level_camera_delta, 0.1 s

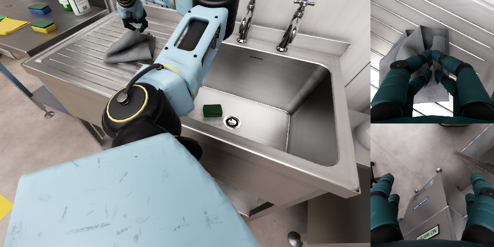R 427 265 -177, 0 100 0, -34 0 94, 112, tips 19 -66 131, 19 66 131, -19 66 131, -19 -66 131. L -189 293 703, -3 81 59, 100 0 5, 0, tips 19 5 132, 19 -6 133, -19 -7 133, -19 11 133. Camera 1298, 0 80 59, 100 0 0

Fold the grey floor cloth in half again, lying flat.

R500500500500500500500t500500500i500500500m500500500r500500500 L502501496499500500500t500485492i500524486m500526486r500475487
